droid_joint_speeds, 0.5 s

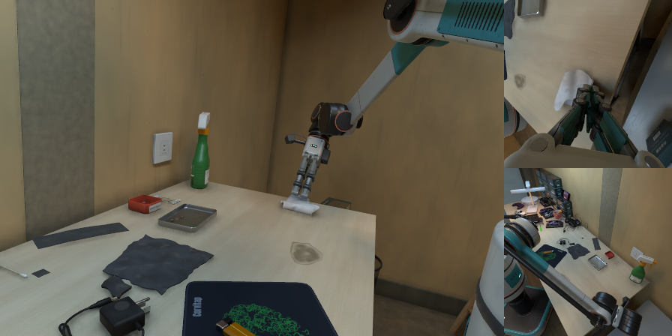R joints 16 76 125 21 115 -59, 742 -122 35, -31 43 -85, 65 -56 -52, 3. Torso joints 112. Camera -51 430 296, 88 -43 -21, -42 -90 10

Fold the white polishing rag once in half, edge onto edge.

[0.01, 0.05, -0.03, 0.00, 0.01, -0.02, 1.00, 0.000]
